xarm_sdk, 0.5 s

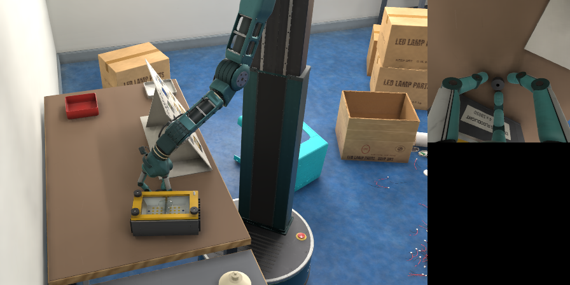R 465 -198 16, 0 0 -100, -55 84 0, 41, tips 0 -32 153, 24 14 152, -23 13 152. Base. Camera 1525 488 1117, -74 -34 -58, -42 91 0
arm.set_servo_cartesian([465.3, -197.6, 15.6, -179.9, -0.1, -146.7])
arm.set_gripper_position(234)
arm.move_thumb(0.0, -31.7, 152.5)
arm.move_index(23.6, 13.6, 152.4)
arm.move_middle(-23.4, 13.5, 152.4)
base.move(0.0, 0.0, 0.0)

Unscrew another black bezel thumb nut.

arm.set_servo_cartesian([486.9, -189.1, 93.5, -179.0, 0.9, -149.0])
arm.set_gripper_position(229)
arm.move_thumb(0.0, -28.2, 152.5)
arm.move_index(24.4, 14.0, 152.4)
arm.move_middle(-24.0, 14.2, 152.6)
